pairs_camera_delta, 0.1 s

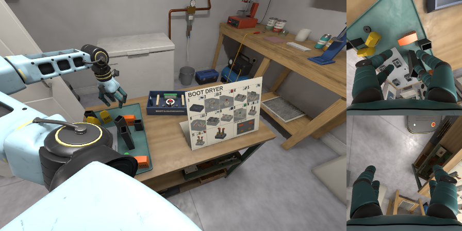R 415 199 210, 0 67 74, -74 -50 45, 112, tips 19 -66 131, 19 66 131, -19 66 131, -19 -66 131. L -277 -63 610, 0 67 75, 98 17 -15, 46, tips 19 31 131, 19 -31 131, -19 -31 131, -19 30 131. Base. Head 42 48. Camera 603, 0 -67 -74

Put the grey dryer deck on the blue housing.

R: position x=+2 y=+0 z=+2 rotation rx=-0.1 ry=-0.1 rz=+0.1 | L: position x=+2 y=-1 z=+2 rotation rx=-0.1 ry=-0.1 rz=+0.1 grip=-1 index index_x=+0 index_y=+0 index_z=+0 middle middle_x=+0 middle_y=+0 middle_z=+0 ring ring_x=+0 ring_y=+0 ring_z=+0 | base forward=-18 left=+7 turn_left=+0.0
